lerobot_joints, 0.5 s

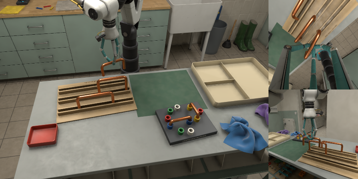R joints 59 141 -70 135 -74 71 34, 141 -465 178, 1 -1 -100, -78 62 -1, 8, tips 0 -18 200, 6 4 199, -4 4 200. Torso joints 376. Base. Camera 647 -1203 814, -33 65 -69, 89 46 1
{"j1.pos": 59.2, "j2.pos": 141.0, "j3.pos": -69.9, "j4.pos": 135.0, "j5.pos": -73.8, "j6.pos": 71.1, "j7.pos": 34.5, "grip.pos": 4, "thumb_x.pos": 0.0, "thumb_y.pos": -18.4, "thumb_z.pos": 199.6, "index_x.pos": 5.6, "index_y.pos": 4.1, "index_z.pos": 199.3, "middle_x.pos": -4.1, "middle_y.pos": 3.9, "middle_z.pos": 199.8, "t1.pos": 375.6, "forward.pos": 0.0, "left.pos": 0.0, "turn_left.pos": 0.0}

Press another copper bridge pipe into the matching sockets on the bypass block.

{"j1.pos": 56.7, "j2.pos": 122.9, "j3.pos": -53.7, "j4.pos": 121.3, "j5.pos": -72.7, "j6.pos": 84.6, "j7.pos": 18.0, "grip.pos": 0, "thumb_x.pos": 0.0, "thumb_y.pos": -9.9, "thumb_z.pos": 197.3, "index_x.pos": -2.7, "index_y.pos": -1.7, "index_z.pos": 196.0, "middle_x.pos": 4.7, "middle_y.pos": -2.9, "middle_z.pos": 195.7, "t1.pos": 375.1, "forward.pos": -0.1, "left.pos": -0.1, "turn_left.pos": 0.0}
